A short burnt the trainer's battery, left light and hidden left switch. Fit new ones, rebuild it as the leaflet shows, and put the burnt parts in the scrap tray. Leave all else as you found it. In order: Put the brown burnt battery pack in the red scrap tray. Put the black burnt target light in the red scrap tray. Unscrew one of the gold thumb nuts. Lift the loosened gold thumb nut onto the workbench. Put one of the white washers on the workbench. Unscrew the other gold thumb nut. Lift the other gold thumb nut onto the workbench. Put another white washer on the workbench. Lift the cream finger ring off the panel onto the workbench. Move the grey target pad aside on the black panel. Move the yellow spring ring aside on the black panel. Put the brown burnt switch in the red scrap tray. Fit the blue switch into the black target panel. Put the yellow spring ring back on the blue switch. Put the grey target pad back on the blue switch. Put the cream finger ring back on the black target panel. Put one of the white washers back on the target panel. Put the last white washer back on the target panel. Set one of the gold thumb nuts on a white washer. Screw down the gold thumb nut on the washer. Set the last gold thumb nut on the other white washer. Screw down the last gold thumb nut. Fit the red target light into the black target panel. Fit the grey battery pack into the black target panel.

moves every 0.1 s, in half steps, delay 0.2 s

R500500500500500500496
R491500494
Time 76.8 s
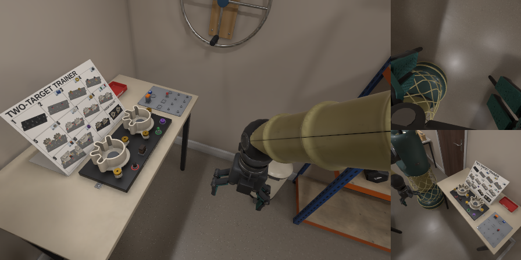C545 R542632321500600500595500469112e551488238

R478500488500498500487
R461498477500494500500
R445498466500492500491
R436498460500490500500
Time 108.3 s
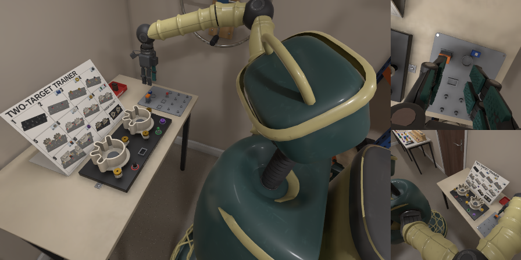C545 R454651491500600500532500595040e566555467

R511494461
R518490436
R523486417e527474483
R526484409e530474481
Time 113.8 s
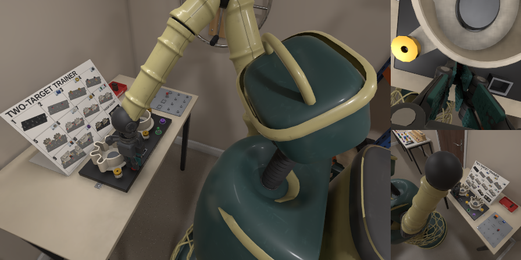C545 R456672371500600499532501595009e525526416

hold
R500498498
R500496498
R498492500
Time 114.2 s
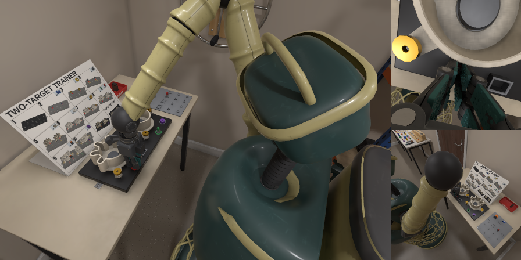C545 R456672371500600500532500595008e525526416

R498488500
R500484500500500500500
R502478498
R500470498
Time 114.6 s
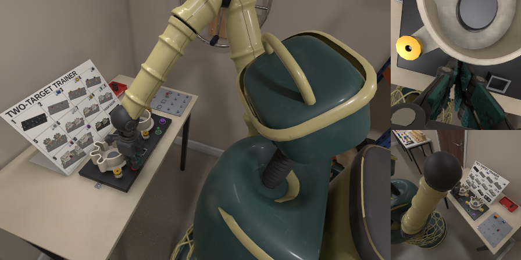C545 R456670371500600500532500595008e526526416

R500464500e526496513
R500470500
R500482500
hold
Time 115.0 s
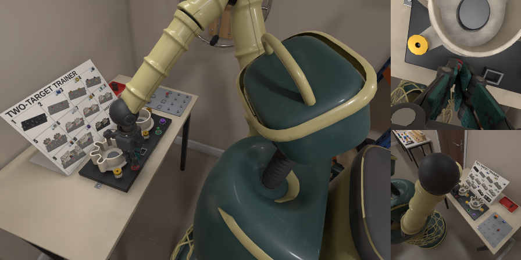C545 R456663371500600500532500595008e531524417

R498498500
hold
R500500500
R500498500
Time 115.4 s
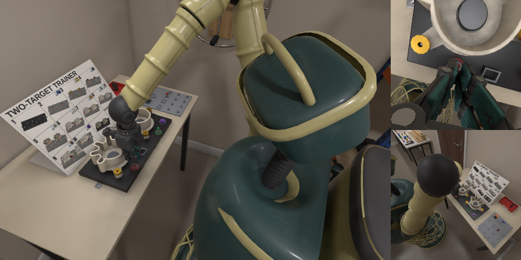C545 R456662371500600500532500595008e533524418

R503484509
R505466519
R510448536
R511444555e565502544
R509462577e559514555
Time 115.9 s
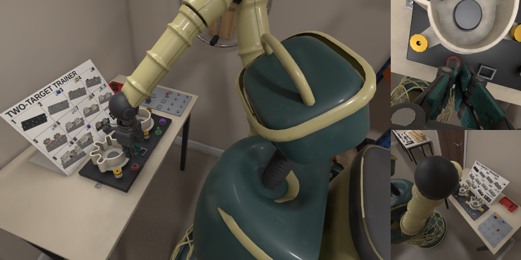C545 R457658373500600500532500595008e537523420

R507486595e549520555
R505496598e543522552
R505494598e542522548
R507494599e543522546
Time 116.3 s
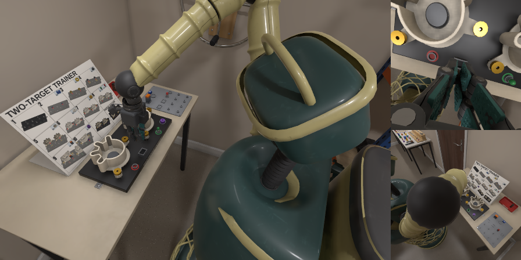C545 R459650390500600499532501595008e550526432

R507496599e541524544
R505496598e538526539
R505496596e536526537
R505496598e534526535
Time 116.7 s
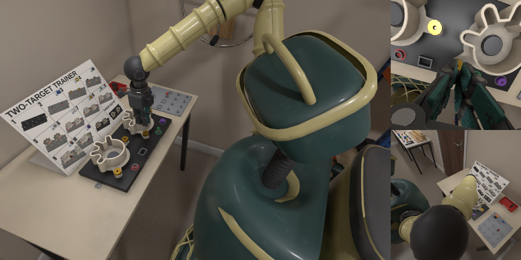C545 R460649414500600499532501595008e562533446

R504496600e531526534
R500496600e525526533
R495498599e515526529
R481504596e497528526
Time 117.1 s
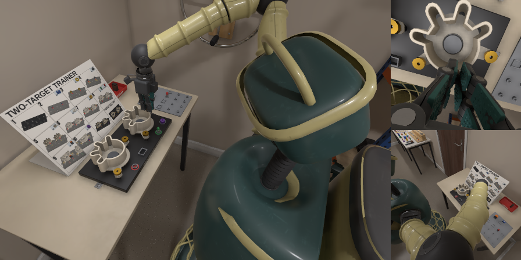C545 R462648434500600499532501595008e569538452

R469508594e482528523
R465508593e474526522
R461508591e470528521
R451512581e454528518
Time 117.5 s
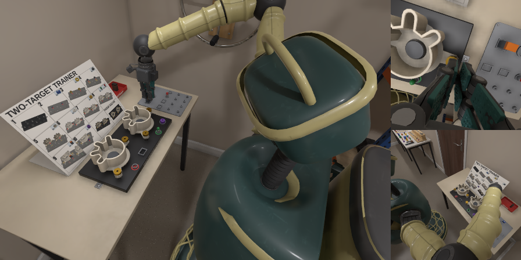C545 R458648455500600499532501595008e569545459

R437518570e439526513
R422520559e423526509
R416522550e416530505
R414524548e416534501
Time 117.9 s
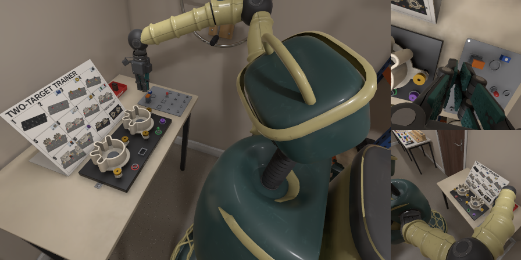C545 R448651473500600499532501595008e559551463

R415524546e417538499
R412524537e413540497
R406524528e408542492
R404526524e407546487
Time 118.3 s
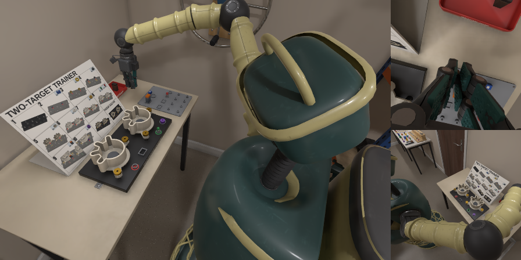C545 R430656485501600499532501595008e541559464

R404528524e407552485
R409530522e411556484
R417532520e420556484
R443536512
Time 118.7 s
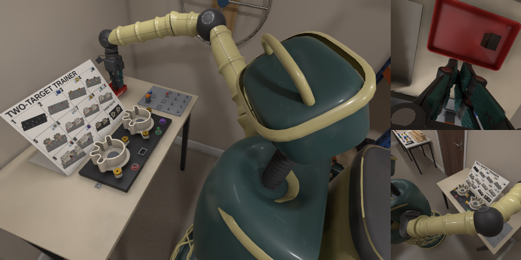C545 R409661491501600499532501595008e520569462

R467538504
R482534501
R490530500
R496528499
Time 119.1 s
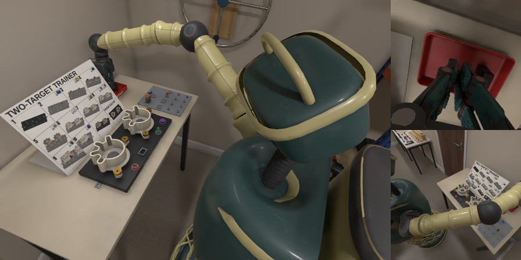C545 R397669495500600499532500595008e507580459

R498524500
R498516500
R498510498
R500504498
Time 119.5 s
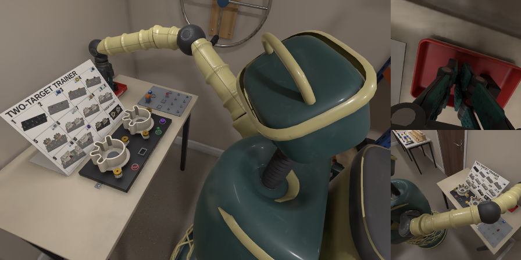C545 R395675495500600500532500595008e505583459

hold
hold
hold
R500500500500500500516
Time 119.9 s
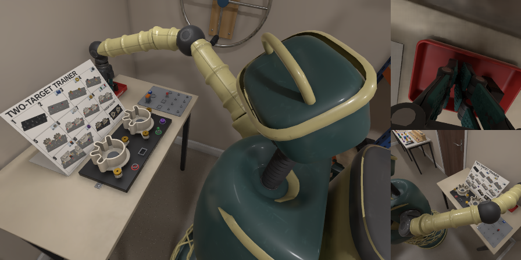C545 R395677495500600500532500595008e505583459

hold
hold
hold
hold
